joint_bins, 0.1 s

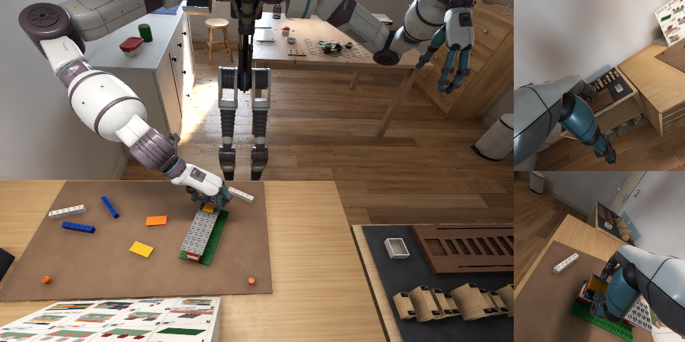R joints 91 48 -100 95 105 -35 -41, 687 -127 84, 3 6 -100, 30 95 7, 13, tips 24 34 133, 26 81 135, 9 54 86. L joints 9 60 45 127 71 -100 14, 455 544 412, 0 0 -100, -100 0 0, 119, tips 21 13 152, 30 -130 154, 6 -130 154. Torso joints 529. Base. Camera 1140 -51 748, -66 9 -74, 6 100 6

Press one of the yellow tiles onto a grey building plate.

128 128 128 128 128 128 128 31 128 128 128 128 128 128 128 128 128 128 128 128 128 128 128 128 255 128 128 128 128 128 128 128 128 128 128 128 128 128
